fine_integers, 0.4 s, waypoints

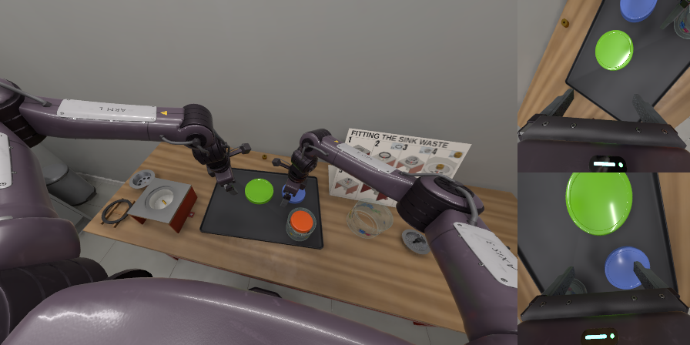R 540 -13 69, 1 13 -99, 99 -17 -2, 110. L 484 204 187, 32 -3 -95, -82 -50 -27, 110. Base. Camera 133 18 681, 62 14 -77, 22 -97 0
53989,-1264,6901,-23286,-19566,-1362,10986,48362,20385,18715,-25672,14865,-4465,11000,0,0,0

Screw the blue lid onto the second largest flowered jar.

58735,-4078,5301,-23991,-20137,60,10985,48361,20382,18725,-25676,14913,-4482,11000,-15,54,2
